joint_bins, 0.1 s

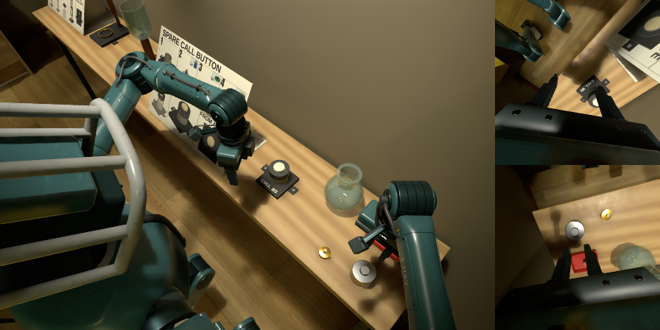R joints 95 54 -82 100 -85 101 -137, 464 -266 142, 0 0 -100, -6 100 0, 25. L joints 100 33 -84 113 102 -97 25, 380 90 153, 0 0 -100, 83 55 0, 72. Torso joints 257. Base. Camera 130 -321 817, 33 49 -81, 76 -64 -8

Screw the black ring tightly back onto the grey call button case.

done
